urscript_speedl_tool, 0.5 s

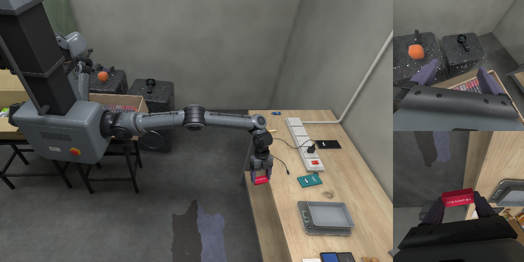R 335 979 665, 9 93 -34, 97 0 26, 68. L -640 921 1532, 40 64 65, 85 0 -53, 94. Base. Camera 2021, 2 71 71, 100 -3 0

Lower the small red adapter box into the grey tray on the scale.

speedl(in_tool([0.000, 0.000, 0.000, 0.00, 0.00, 0.00]), a=5) # right
rq_move(86) # right
speedl(in_tool([0.000, 0.000, 0.000, 0.00, 0.00, 0.00]), a=5) # left
rq_move(0) # left
set_base([0.153, -0.270, -0.227])
